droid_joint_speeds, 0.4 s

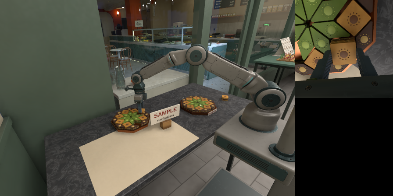R joints -30 56 3 63 -3 61 -7, 618 353 922, 0 0 -100, 66 -76 -1, 44. Torso joints 545. Base. Camera -89 812 1415, 72 -53 -44, -61 -79 -6

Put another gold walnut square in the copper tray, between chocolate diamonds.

[-0.01, 0.03, 0.00, 0.04, -0.02, -0.08, -0.01, 0.64, 0.000, 0.000, 0.000, 0.000]
